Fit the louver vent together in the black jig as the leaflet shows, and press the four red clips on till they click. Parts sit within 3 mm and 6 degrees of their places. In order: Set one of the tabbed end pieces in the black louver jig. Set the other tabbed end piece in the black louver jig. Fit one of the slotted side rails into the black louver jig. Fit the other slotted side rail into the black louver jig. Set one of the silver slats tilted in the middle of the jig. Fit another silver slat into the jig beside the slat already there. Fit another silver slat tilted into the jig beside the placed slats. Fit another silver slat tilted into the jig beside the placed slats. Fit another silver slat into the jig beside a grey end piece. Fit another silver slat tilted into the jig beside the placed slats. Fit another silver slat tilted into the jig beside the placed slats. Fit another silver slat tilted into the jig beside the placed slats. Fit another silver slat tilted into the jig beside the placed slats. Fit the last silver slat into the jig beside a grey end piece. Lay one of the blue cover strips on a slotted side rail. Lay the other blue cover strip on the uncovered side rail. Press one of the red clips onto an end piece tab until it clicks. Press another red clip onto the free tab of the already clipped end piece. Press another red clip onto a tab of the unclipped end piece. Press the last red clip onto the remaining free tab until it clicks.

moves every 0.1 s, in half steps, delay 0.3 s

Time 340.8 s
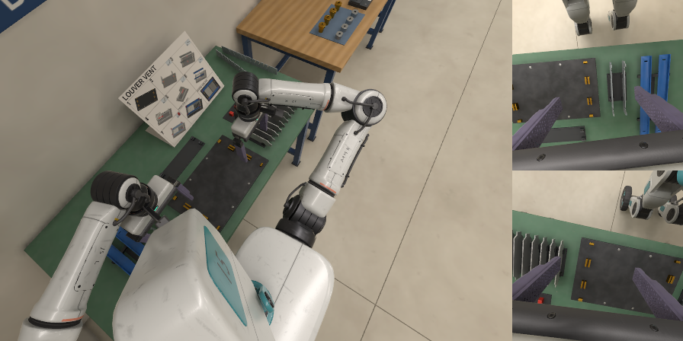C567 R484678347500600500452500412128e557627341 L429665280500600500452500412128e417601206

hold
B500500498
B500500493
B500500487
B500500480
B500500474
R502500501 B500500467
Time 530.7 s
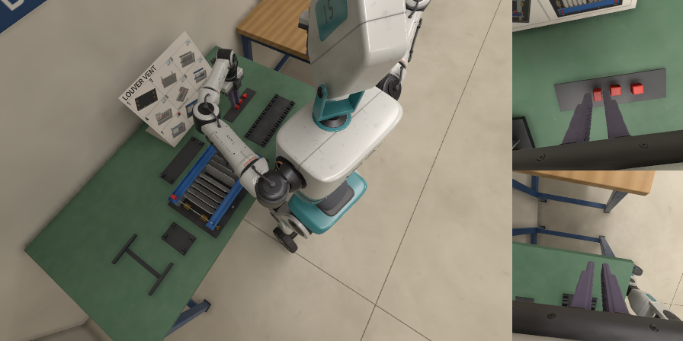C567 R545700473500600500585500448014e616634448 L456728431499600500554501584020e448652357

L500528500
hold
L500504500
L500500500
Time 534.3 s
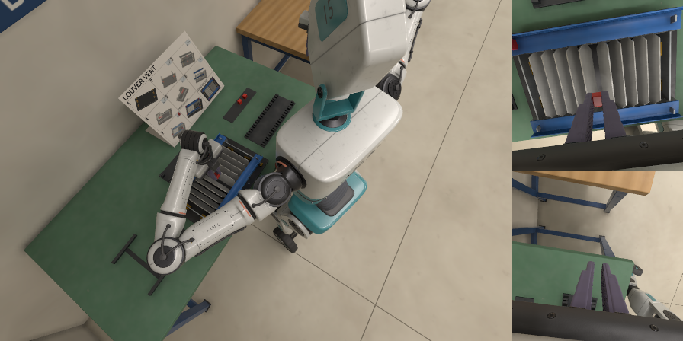C567 R545700473500600500585500448014e616634448 L445708326500600501554499584015e434652255

L488498393e600542434
L490510398e605516442
L492524420e597494453
L492538443e581478465
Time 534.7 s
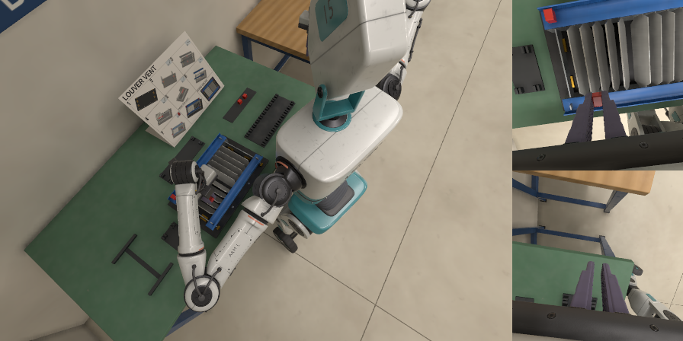C567 R545700473500600500585500448014e616634448 L442706303500600501554499584015e453665235

L496544470e553470479
L497540489e529472489
L499524497e511486497
L501508498e508494498
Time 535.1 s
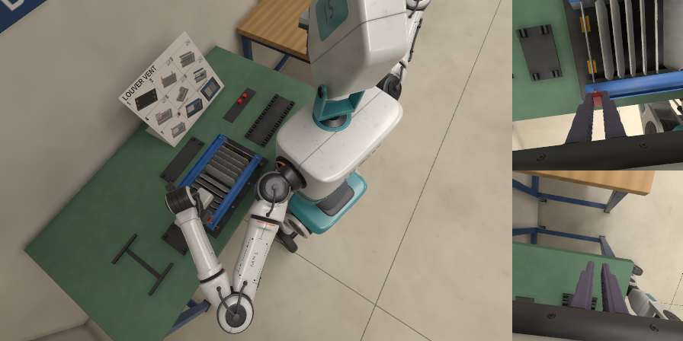C567 R545700473500600500585500448014e616634448 L440712287500600500554500584015e474665225

Le502500501
hold
hold
L500502500
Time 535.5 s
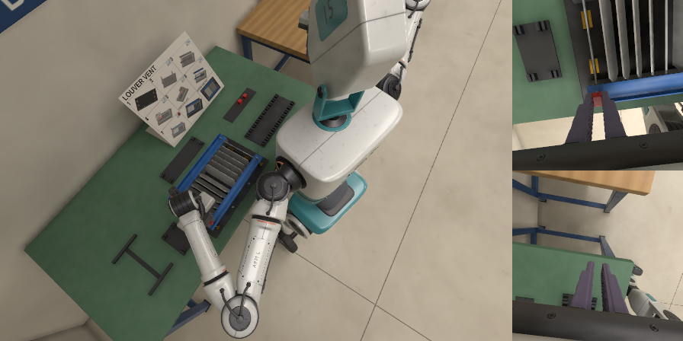C567 R545700473500600500585500448014e616634448 L440716287500600500554500584015e478661223

L500506500
L503510499
L503514499
L500516500
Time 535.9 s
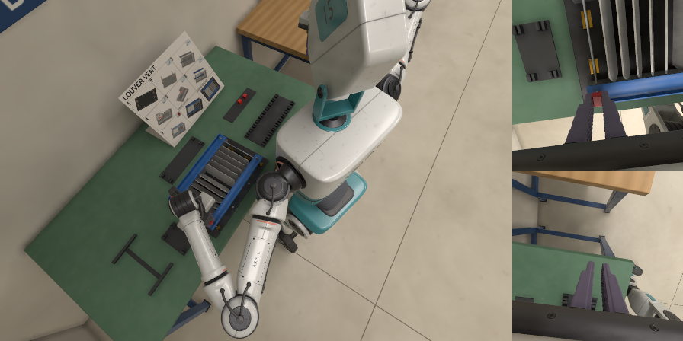C567 R545700473500600500585500448014e616634448 L440717287500600500554500584015e478662223

L500516500
L500516500
L500516500
L498514499
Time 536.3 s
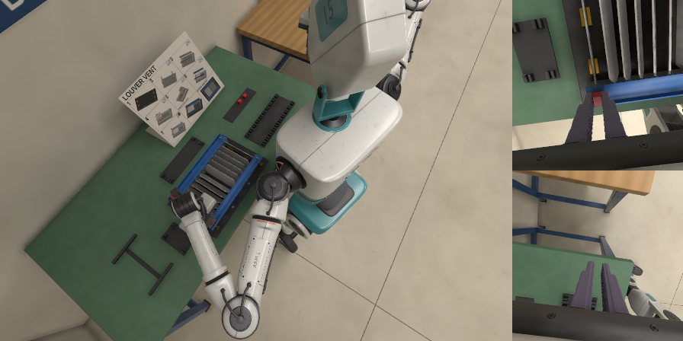C567 R545700473500600500585500448014e616634448 L440720286500600500554500584015e479661223

L498518499
L498520499
L500522500
hold
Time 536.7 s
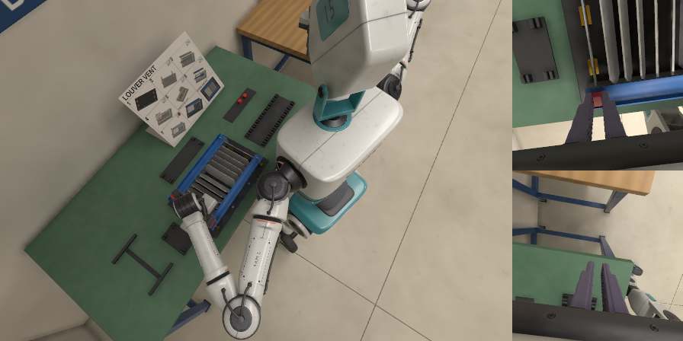C567 R545700473500600500585500448014e616634448 L440722286500600500554501584015e479661223

L498524499
hold
hold
L498518499
L498514499
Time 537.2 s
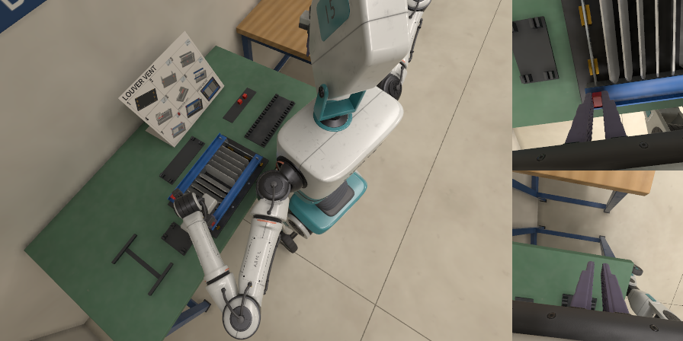C567 R546700473500600500585500448014e616634448 L440722286499600499554501584015e479660223

L500508500
L500502500
L500496500
L500492500
hold
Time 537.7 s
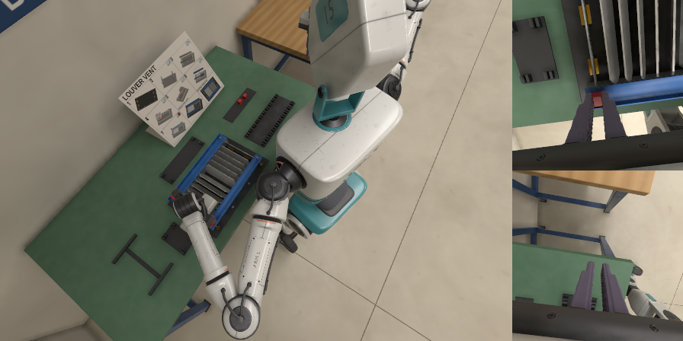C567 R545700473500600500585500448014e616635448 L440722286500600499554501584015e479661223

hold
hold
L499498502
L499500502
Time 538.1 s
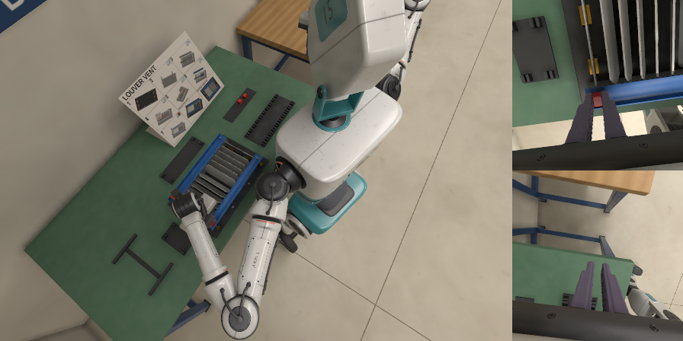C567 R545700473500600500585500448014e616634448 L440721286501600499554500584015e479660223

L499502502
L500502500501500503510
L500502500502500501509
Le502506501
L499500502500500500500
hold
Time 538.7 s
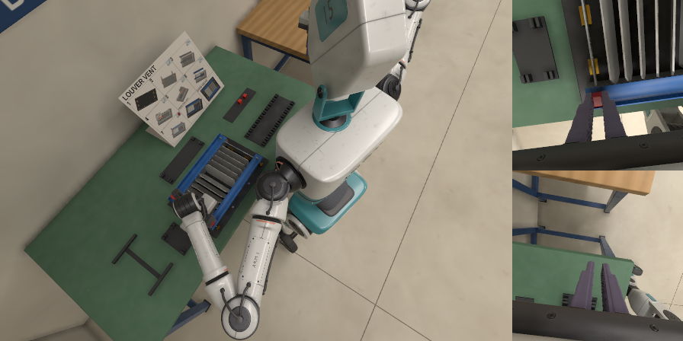C567 R545700473500600500585500448014e616634448 L440722286500600499554501584015e479660223

hold
hold
hold
hold
